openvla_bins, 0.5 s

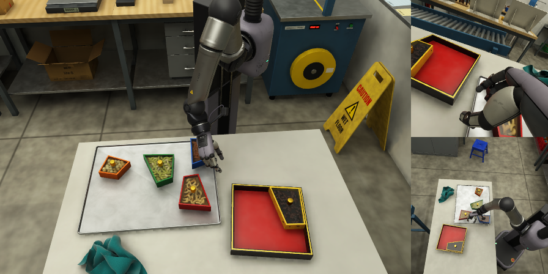R 48 86 1014, 50 66 56, -16 70 -69, 26, tips 12 13 104, 12 66 105, 5 36 62, -9 34 55. Base. Camera 894, 0 -69 -72

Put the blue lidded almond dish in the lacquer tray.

86 81 182 128 99 101 82 128 128 128 128 128 128 128 128 128 128 128 128 128 128 128
